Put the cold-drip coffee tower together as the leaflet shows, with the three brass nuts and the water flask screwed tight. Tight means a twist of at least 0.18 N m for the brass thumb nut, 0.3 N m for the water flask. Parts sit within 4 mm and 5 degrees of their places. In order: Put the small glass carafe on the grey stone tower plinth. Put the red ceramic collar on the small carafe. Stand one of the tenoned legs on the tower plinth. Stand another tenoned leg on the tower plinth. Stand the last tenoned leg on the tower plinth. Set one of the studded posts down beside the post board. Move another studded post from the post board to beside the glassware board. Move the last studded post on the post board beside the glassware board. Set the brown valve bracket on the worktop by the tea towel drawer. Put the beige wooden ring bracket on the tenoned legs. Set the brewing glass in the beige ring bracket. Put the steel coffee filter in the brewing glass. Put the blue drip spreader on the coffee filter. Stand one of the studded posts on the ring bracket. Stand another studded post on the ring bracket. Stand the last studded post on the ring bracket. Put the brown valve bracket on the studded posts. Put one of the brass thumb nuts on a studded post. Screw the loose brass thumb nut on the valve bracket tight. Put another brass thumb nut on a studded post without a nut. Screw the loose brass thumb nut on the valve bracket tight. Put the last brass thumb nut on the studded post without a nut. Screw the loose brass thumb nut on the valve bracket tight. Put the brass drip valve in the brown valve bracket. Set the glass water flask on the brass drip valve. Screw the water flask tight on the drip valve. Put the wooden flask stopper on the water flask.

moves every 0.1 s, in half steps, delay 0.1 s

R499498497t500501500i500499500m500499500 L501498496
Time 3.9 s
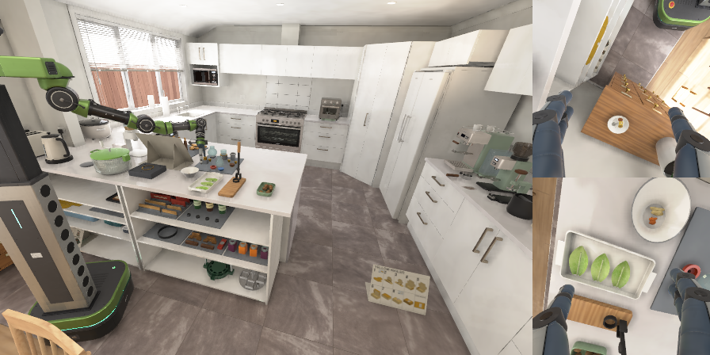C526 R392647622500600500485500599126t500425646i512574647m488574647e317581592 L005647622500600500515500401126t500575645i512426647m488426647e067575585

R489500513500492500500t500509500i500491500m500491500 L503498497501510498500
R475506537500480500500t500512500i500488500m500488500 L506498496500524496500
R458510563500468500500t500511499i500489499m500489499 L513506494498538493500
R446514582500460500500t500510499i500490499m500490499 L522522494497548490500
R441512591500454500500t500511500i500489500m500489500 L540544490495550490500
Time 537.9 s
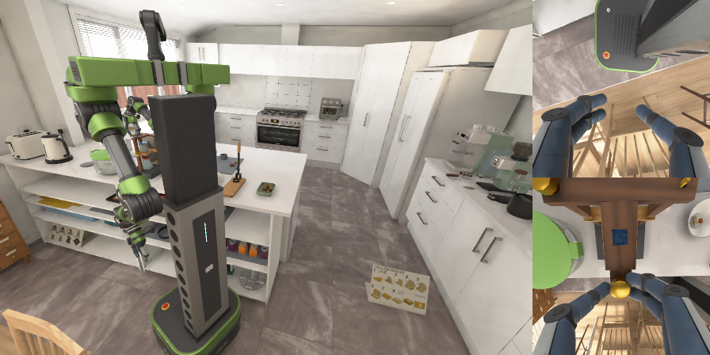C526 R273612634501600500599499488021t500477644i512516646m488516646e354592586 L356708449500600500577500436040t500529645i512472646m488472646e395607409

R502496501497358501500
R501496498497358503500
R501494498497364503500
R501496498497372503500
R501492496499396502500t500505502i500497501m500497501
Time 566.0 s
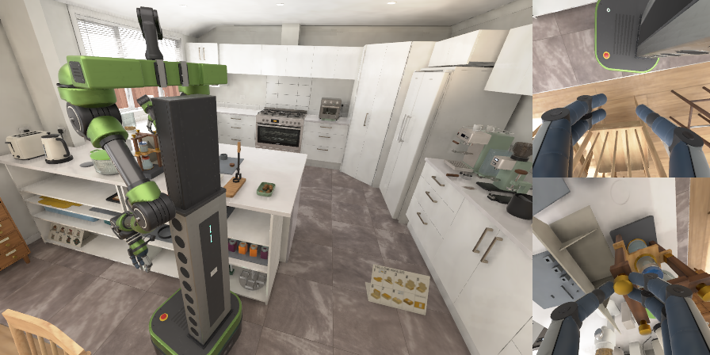C526 R298610659479597511446498416016t500484644i512518645m488515646e357593585 L365708433500600499585500447040t500529645i512472646m488472646e409607399

R501498496500554500500
R501498496500554500500
R501498496500554500500
R501498498500552500500t500520492i500480491m500483493
R501498498500538500500t500507498i500493498m500494498
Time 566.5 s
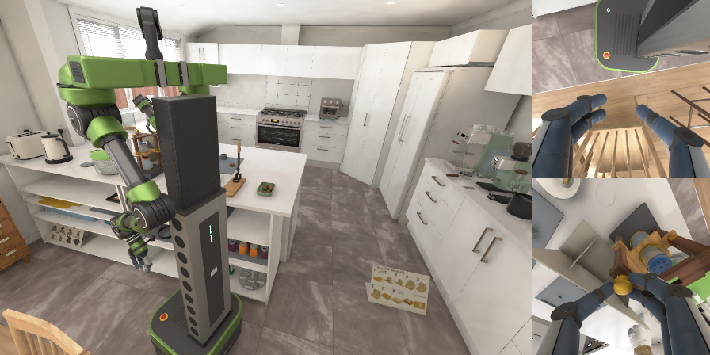C526 R298610659484597517419498441016t500484644i512518645m488515646e353588586 L365708433500600499585500447040t500529645i512472646m488472646e409607399

Rt500499500i500501500m500501500
Rt500498500i500502500m500502500
Rt500497500i500503500m500503500
Rt500497500i500503500m500504500
Rt500494500i500505500m500507500
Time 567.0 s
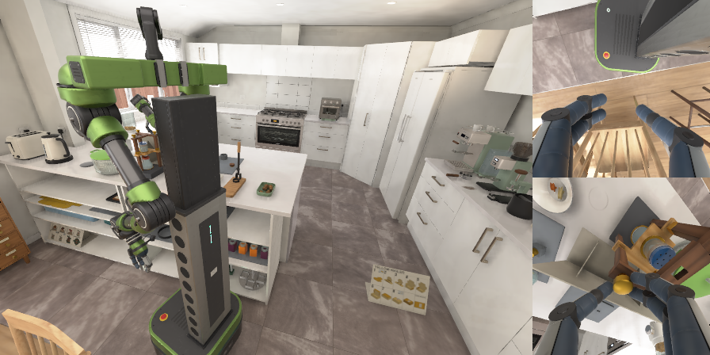C526 R298610659488597520411498455022t500481645i512521646m488518646e351584587 L365708433500600500585500447040t500529645i512472646m488472646e409607399

Ri500504501
Ri500501501
hold
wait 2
R501498496499500497500
R501496498490500492500
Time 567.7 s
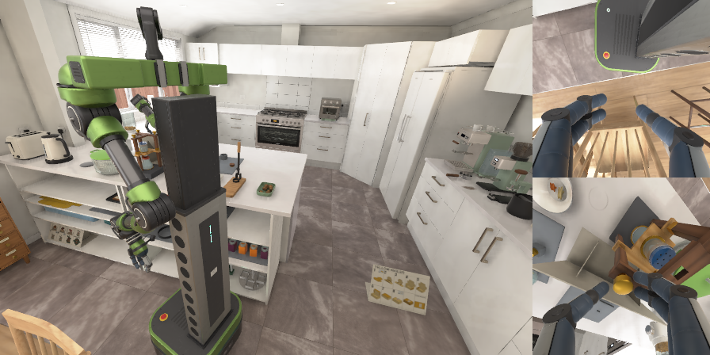C526 R298610659488597520411498455033t500475645i512525647m488525646e351584587 L365708433500600499585500447040t500529645i512472646m488472646e409607399

R499496497480500486500
R498496499471500482500
R498496499467492480500
R501494498476458484500
R501494496487416489500
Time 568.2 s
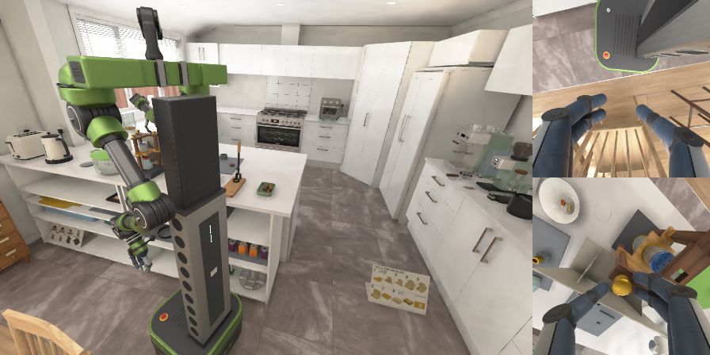C526 R298610659496600507411500455033t500475645i512525647m488525646e347572591 L365708433500600499585500447040t500529645i512472646m488472646e409607399

R504496495496380494500
R504498495499360497500
R505496498503352499500
R507498498502348501500
R506498500502348501500
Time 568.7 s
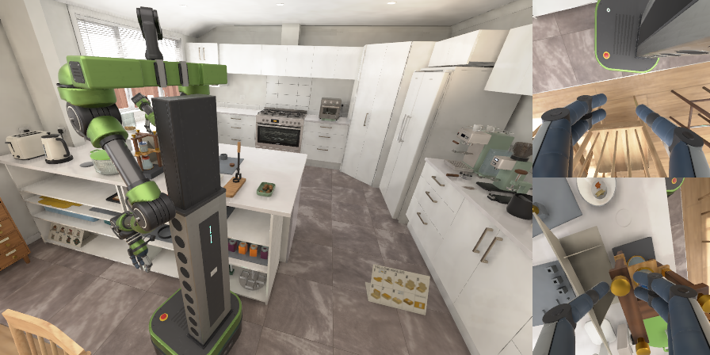C526 R297610658500600499463499407033t500475645i512525647m488525646e352583588 L365708433500600500585500447040t500529645i512472646m488472646e409607399

R504498500502354501500t500503500i500497500m500498500
R502496501504390501500t500510500i500489500m500489500
R502496501504432501500t500506499i500495499m500496500
R501498498t500515494i500488496m500489496
R503502497t500523488i500483492m500482492
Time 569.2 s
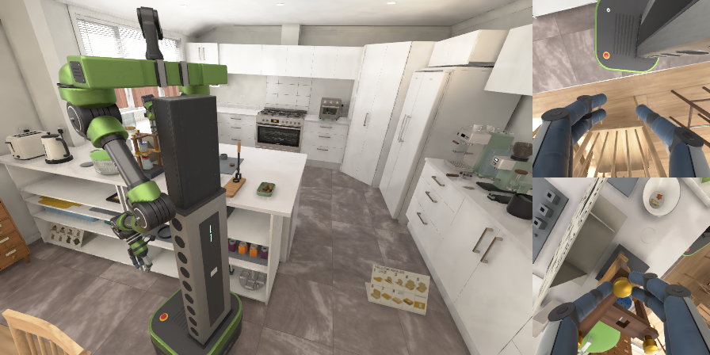C526 R298610659500600500547500411021t500480645i512518647m488519647e359593588 L365708433500600499585500447040t500529645i512472646m488472646e409607399

R501504496t500525486i500481491m500479490
R501506496499504502500t500521491i500483494m500480493
R501506498499540502500t500516494i500487496m500484495
R503506499500586500500t500518493i500486495m500482494
R501506498500624500500t500521491i500484494m500480493
